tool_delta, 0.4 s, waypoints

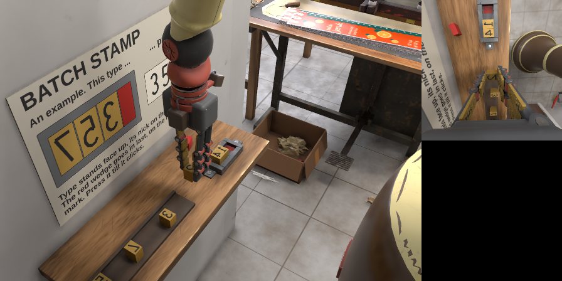R -37 583 574, 0 100 -1, 84 0 -55, 28. Camera 1476, 0 67 74, 100 0 0

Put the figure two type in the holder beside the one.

R606499500500501500494
